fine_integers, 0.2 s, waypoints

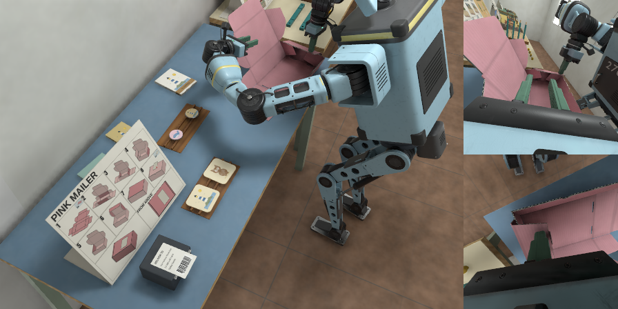R 365 -78 925, 1 14 -99, 0 99 14, 0. L 537 130 1015, -20 -96 -20, -98 18 11, 33. Base. Camera -254 1346 2041, 38 -52 -77, -81 -59 0
36507,-7826,92503,-9,31269,2247,0,53727,13026,101479,12557,-13839,8930,3311,0,0,0

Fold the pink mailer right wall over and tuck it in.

36512,-7886,92352,-12,31276,2192,0,56724,13784,101917,13227,-12273,8611,3312,-9,2,0
